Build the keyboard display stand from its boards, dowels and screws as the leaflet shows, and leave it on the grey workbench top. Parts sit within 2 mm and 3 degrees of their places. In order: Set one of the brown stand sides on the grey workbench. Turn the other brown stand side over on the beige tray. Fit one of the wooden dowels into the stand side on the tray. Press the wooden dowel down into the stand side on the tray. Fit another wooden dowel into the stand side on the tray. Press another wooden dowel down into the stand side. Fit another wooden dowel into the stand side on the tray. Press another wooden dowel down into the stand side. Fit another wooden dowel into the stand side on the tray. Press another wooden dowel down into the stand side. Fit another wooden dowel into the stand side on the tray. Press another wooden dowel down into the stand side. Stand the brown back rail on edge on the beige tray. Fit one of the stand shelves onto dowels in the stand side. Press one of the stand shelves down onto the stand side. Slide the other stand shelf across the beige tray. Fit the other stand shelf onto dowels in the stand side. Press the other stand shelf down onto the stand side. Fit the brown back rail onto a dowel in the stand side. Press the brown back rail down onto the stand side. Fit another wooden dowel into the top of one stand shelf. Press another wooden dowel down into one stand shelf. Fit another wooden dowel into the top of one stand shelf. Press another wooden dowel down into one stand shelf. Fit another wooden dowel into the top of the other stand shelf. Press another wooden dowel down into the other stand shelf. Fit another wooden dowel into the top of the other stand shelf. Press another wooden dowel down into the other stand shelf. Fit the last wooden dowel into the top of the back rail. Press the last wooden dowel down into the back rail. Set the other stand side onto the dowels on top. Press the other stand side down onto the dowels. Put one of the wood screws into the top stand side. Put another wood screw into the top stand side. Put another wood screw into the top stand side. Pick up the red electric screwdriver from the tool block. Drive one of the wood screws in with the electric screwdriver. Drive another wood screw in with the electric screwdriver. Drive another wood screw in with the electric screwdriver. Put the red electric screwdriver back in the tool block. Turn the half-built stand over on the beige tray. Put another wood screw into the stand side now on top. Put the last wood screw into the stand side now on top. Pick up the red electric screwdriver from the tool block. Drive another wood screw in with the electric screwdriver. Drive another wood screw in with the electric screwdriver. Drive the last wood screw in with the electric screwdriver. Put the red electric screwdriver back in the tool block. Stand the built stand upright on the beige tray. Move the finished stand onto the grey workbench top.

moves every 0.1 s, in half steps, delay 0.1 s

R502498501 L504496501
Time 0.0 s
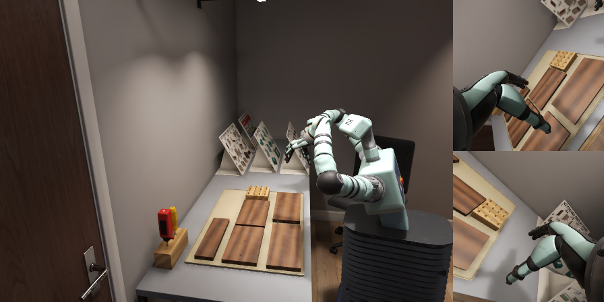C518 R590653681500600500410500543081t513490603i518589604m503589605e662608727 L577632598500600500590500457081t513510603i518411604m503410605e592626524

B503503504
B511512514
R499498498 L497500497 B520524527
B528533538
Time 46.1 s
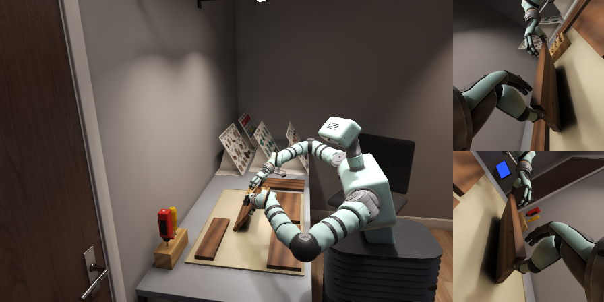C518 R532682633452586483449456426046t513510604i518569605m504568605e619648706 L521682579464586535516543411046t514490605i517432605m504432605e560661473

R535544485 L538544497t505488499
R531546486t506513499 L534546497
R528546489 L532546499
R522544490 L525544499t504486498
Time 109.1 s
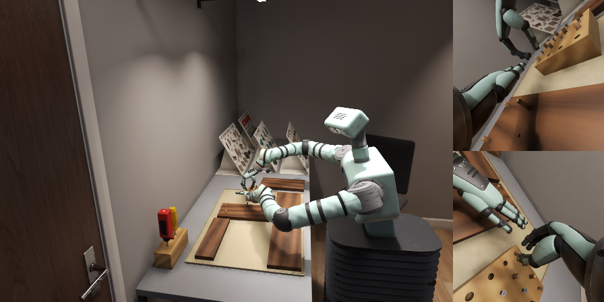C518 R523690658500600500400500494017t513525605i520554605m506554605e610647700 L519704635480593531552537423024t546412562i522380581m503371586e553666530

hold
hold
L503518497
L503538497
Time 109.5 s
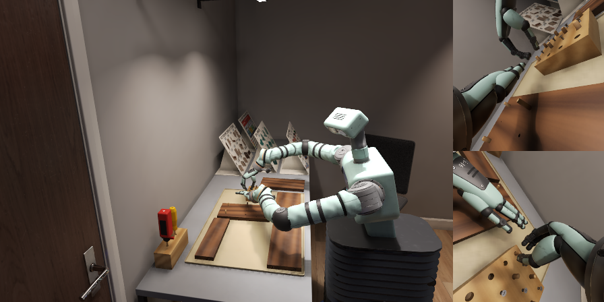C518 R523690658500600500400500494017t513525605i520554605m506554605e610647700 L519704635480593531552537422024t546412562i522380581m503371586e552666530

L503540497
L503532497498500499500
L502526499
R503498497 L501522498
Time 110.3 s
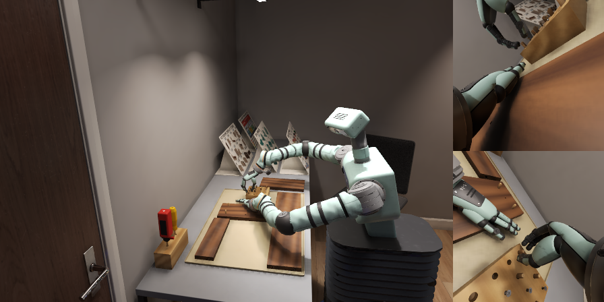C518 R523694658499600500400499494017t513525605i520554605m506554605e610649699 L519716635481594529552535422024t546412562i522380581m503371586e555672532

R499508498 L500524500
R500502500
hold
hold
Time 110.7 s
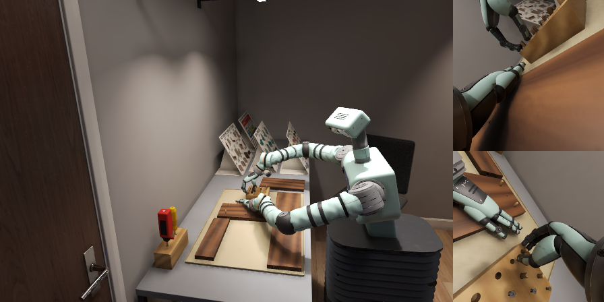C518 R523695658499600500400499494017t513525605i520554605m506554605e610650699 L518716635481594529552535422024t546412562i522380581m503371586e555671533

hold
hold
R498496501
hold
R498498501
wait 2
Rt500503500i500497500m500497500
Rt500506500i500495500m500495500
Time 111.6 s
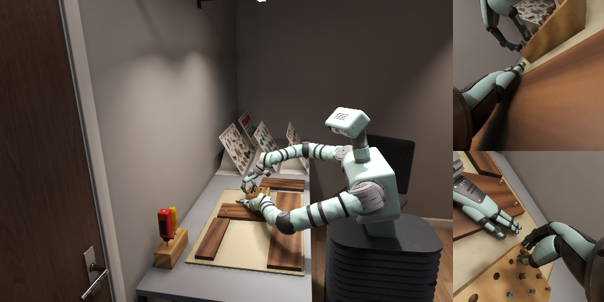C518 R523695658499600500400499494017t513525605i520554605m506554605e609650699 L518716635481594529552535422024t546412562i522380581m503371586e555671533

Ri500495500m500495500
Rt500505500i500495500m500495500
Rt500503499i500498499m500498499
Rt500502500i500498500m500498500
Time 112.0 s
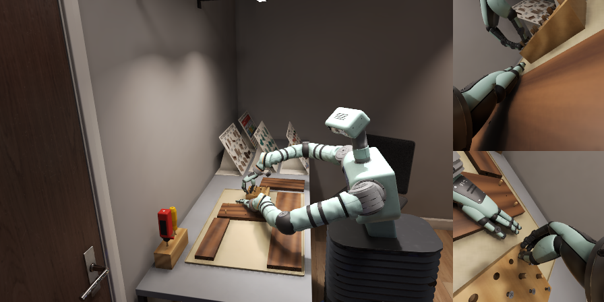C518 R523695658499600500400499494005t513531605i520548606m506549605e609650699 L518716635481594529552535422024t546412562i522380581m503371586e555671533

Rt500503499i500498499m500498499
Rt500506498i499496499m500497499
Ri499497499
hold
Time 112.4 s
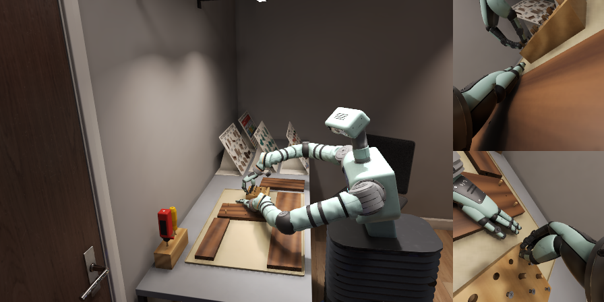C518 R523695658499600500400499494001t513533604i520546605m506547605e609650699 L518716635481594529552534422024t546412562i522380581m503371586e555671533

hold
Rm499497499
hold
Rm500498499 L506516502
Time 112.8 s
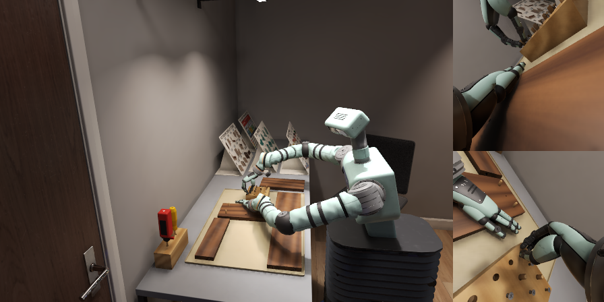C518 R523695658499600500400499494000t513533604i520546605m505546605e610650699 L518716635482594529552534422024t546412562i522380581m503371586e555671533

R500494500 L507502498t501500500
R500488500 L507482496
R502474501 L507454498
R503460497 L506430495e486466490
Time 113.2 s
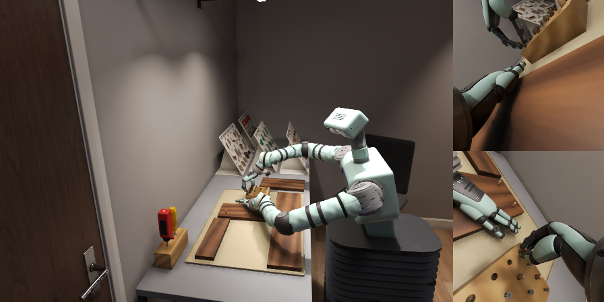C518 R523694658500600500400500494001t513533604i520546605m505546605e610650699 L519714635482594529552534422025t547413562i522380581m503371586e554671531

R502446486500494500500 L500420485e482450484
R500438473500488500500 L494418471500502500500
R495438451499482502500 L486432448498502499500
R491444429499476504500 L479448427497502497500
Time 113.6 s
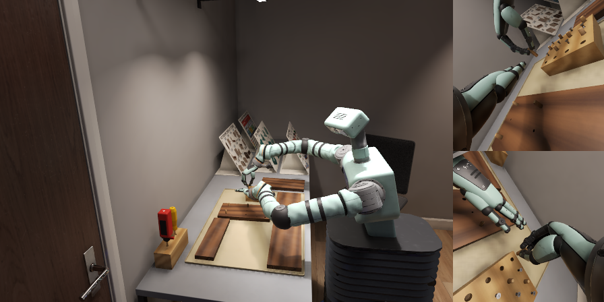C518 R522682654499600500401499488000t513533604i520546605m505546604e608644699 L518697630481594529551535422025t547413562i522380581m503371586e550661527

R490458414499476504500 L475468414495502496500
R488476405497476503500 L475488407497504497500
R489496403499476504500 L473504405497504497500
R489510403499476504500 L473512405495502496500
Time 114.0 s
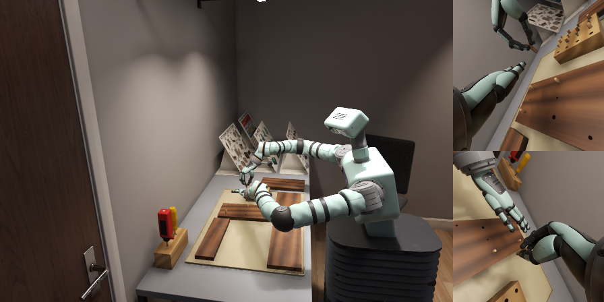C518 R519675632496600498406496467000t513533604i520546605m505546604e597644691 L511692609483595527550532419025t547413562i522380581m503371586e549653506

R489526409496476505500 L475514405
R491544416496476505500 L475512405497502497500
R495560432499476504500 L475508407497504497500
R496568449499478504500 L476502412497502497500e517468449
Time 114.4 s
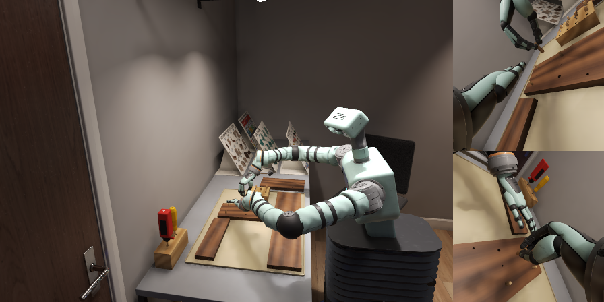C518 R517683615494600496413493452000t513533604i520546605m505546604e590649684 L506695590485596525549530418025t547413562i522380581m503371586e552650494

R500560471499486504500 L485498444
R502542492 L497496482
R502522501
R501506502 L504498501498500499500
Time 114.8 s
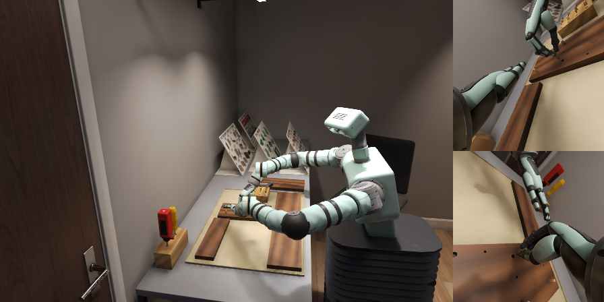C518 R516695610493600496417492445000t513533604i520546605m505546604e589658679 L503695580486596525549528418025t547413562i522380581m503371586e554646486

hold
hold
hold
hold
R504498501 L503498503
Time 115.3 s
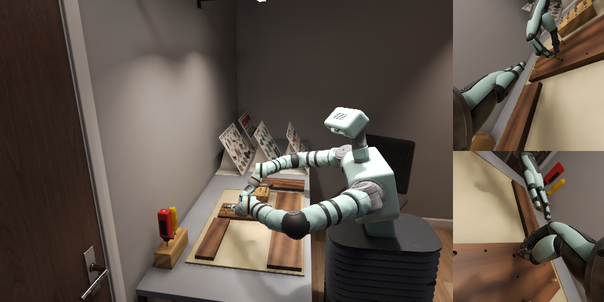C518 R516695610493600496417491445000t513533604i520546605m505546604e589659679 L503695580486596524549528417025t547413562i522380581m503371586e554646486

R506498502
L504498501
hold
hold
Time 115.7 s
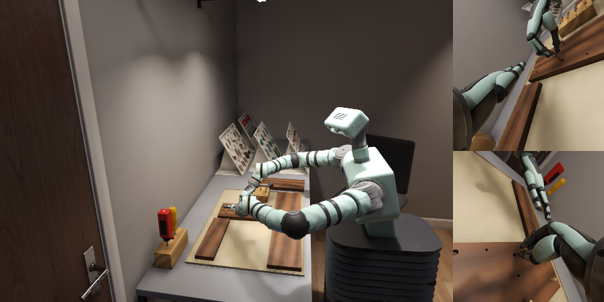C518 R517695610493600496417491445000t513533604i520546605m505546604e589659680 L503695580486596524549528417025t547413562i522380581m503371586e554646486

R504500499
R507504498
hold
hold
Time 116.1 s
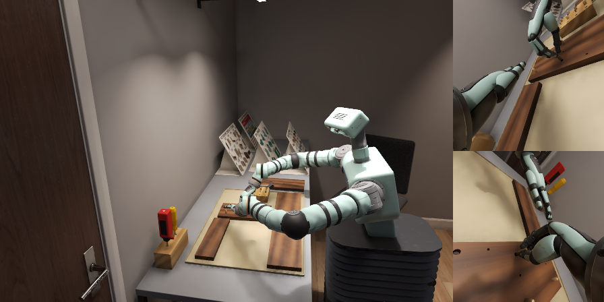C518 R517696610493600496417491445000t513533604i520546605m505546604e589659680 L503695580486596524549528417025t547413562i522380581m503371586e554646486

hold
R502500499
hold
R502502501
R502504501
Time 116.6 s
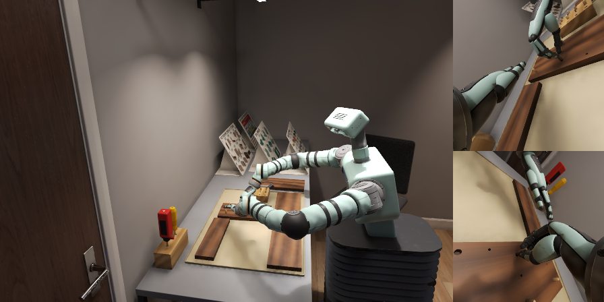C518 R517697610493600495417491445000t513533604i520546605m505546604e589660680 L503695580486596524549528417025t547413562i522380581m503371586e554646486

R504506501
R504508501
hold
Rt501503499
